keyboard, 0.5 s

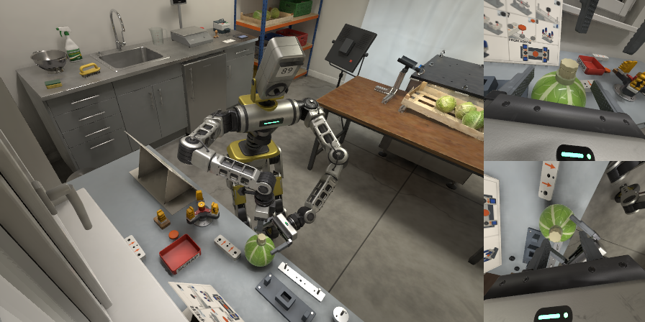R 106 833 615, 1 100 -2, 17 2 99, 56. L 129 919 591, -86 18 -48, -49 0 87, 110. Base. Camera 1041, 3 65 76, 100 -4 0

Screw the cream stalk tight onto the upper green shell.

R> a15 r31 w35 L> d57 r21 w31
